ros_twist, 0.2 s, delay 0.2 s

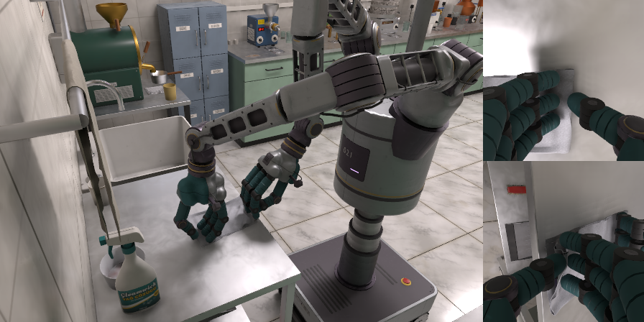R 583 -6 913, 57 -1 -82, 82 1 57, 0, tips 0 -11 232, 37 7 233, 0 17 237, -37 7 234. L 793 4 892, 9 0 -100, 99 7 9, 10, tips 0 21 232, 37 -18 235, 0 -18 234, -37 -18 235. Camera 1034 856 1695, -36 -78 -52, -91 42 0

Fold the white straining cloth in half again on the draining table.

right_twist: {linear: {x: -0.002, y: 0.002, z: -0.005}, angular: {x: 0.01, y: -0.17, z: 0.00}}
right_gripper: {position: 0.000}
right_thumb: {thumb_x: 0.000, thumb_y: 0.000, thumb_z: 0.000}
right_index: {index_x: 0.000, index_y: 0.000, index_z: 0.000}
right_middle: {middle_x: 0.000, middle_y: 0.000, middle_z: 0.000}
right_ring: {ring_x: 0.000, ring_y: 0.000, ring_z: 0.000}
left_twist: {linear: {x: 0.000, y: 0.000, z: 0.000}, angular: {x: 0.00, y: 0.00, z: 0.00}}
left_gripper: {position: 0.013}
left_thumb: {thumb_x: 0.000, thumb_y: 0.000, thumb_z: 0.000}
left_index: {index_x: 0.000, index_y: 0.000, index_z: 0.000}
left_middle: {middle_x: 0.000, middle_y: 0.000, middle_z: 0.000}
left_ring: {ring_x: 0.000, ring_y: 0.000, ring_z: 0.000}
